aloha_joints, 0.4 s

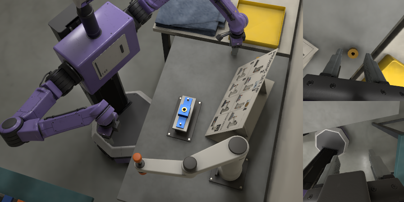R joints 140 69 59 130 -31 -111 69, 369 -239 1050, 0 0 -100, 42 -91 0, 68. L joints 146 38 -22 96 -13 -46 38, 430 529 871, 0 0 -100, -73 68 0, 49. Torso joints 735. Base. Camera 950 -423 2361, -38 27 -89, 73 68 -10
[2.556, 0.665, -0.381, 1.674, -0.224, -0.812, 0.669, 0.52, 2.441, 1.196, 1.022, 2.277, -0.541, -1.942, 1.199, 0.72, 0.735, 0.000, 0.000, 0.000]

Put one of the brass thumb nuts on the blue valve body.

[2.528, 0.682, -0.377, 1.660, -0.238, -0.785, 0.658, 0.52, 2.439, 1.195, 1.022, 2.277, -0.542, -1.941, 1.200, 0.72, 0.735, 0.000, 0.000, 0.000]
